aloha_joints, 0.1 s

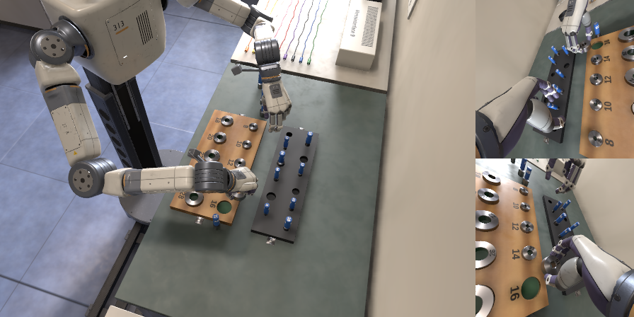R joints 48 27 -41 81 72 -77 -42, 597 -110 74, 0 -1 -100, 27 96 -1, 38, tips 15 20 124, 24 73 125, 6 72 125, -10 42 56, -22 42 51. L joints 44 40 -45 112 50 -76 18, 540 130 128, 0 -1 -100, -83 56 0, 41, tips 15 -18 124, 23 -75 125, 7 -74 125, -10 -40 66, -21 -39 60. Torso joints 779. Camera 921 -539 1009, -35 46 -82, 80 61 0
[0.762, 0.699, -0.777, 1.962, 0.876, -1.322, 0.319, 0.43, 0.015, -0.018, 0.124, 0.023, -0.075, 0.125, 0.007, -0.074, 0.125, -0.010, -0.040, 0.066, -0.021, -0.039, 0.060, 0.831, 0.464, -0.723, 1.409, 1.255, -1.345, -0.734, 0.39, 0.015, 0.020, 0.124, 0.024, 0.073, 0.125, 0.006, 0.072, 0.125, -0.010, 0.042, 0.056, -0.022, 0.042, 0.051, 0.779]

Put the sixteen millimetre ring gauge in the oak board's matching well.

[0.867, 0.575, -0.803, 1.758, 0.850, -1.324, 0.276, 0.37, 0.015, -0.022, 0.124, 0.023, -0.072, 0.125, 0.006, -0.071, 0.125, -0.010, -0.040, 0.066, -0.022, -0.040, 0.059, 0.761, 0.551, -0.685, 1.547, 1.192, -1.303, -0.549, 0.24, 0.017, 0.039, 0.120, 0.023, 0.064, 0.124, 0.005, 0.063, 0.122, -0.010, 0.043, 0.056, -0.022, 0.042, 0.051, 0.779]
